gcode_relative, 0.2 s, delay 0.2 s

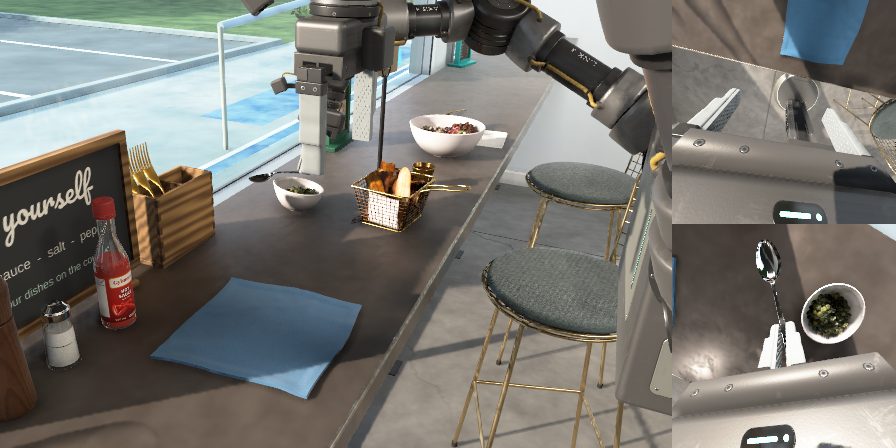R 692 -173 116, 19 19 -96, 64 -77 -2, 7. L 439 263 316, 0 0 -100, 0 -100 0, 110. Camera 214 798 494, 35 -84 -42, -92 -40 3

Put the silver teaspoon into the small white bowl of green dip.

T1 G91 G1 X-7.7 Y-21.8 Z-11.6 A0.2 B-1.0 C-10.4 S0.0
